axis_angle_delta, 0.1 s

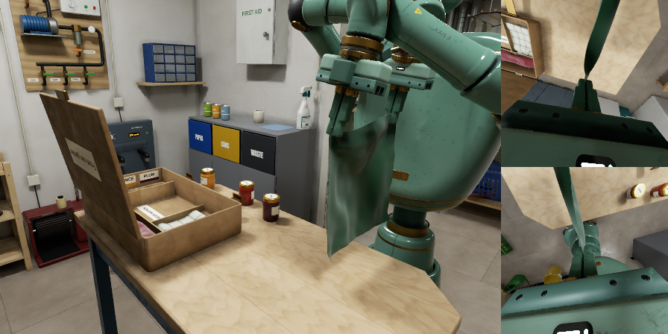R 325 34 334, 0 -14 -99, 0 -99 14, 2. L 546 33 335, 17 -14 -98, 0 99 -14, 2. Base. Camera 1045 343 438, -65 -70 -30, -73 68 1

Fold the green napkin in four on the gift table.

right position: 0.3 0.0 -1.3; rotation: -0.01 -0.02 -1.00 0.5; gripper: 0.0
left position: 0.3 0.1 -1.4; rotation: -0.77 0.62 -0.15 0.1; gripper: 0.0
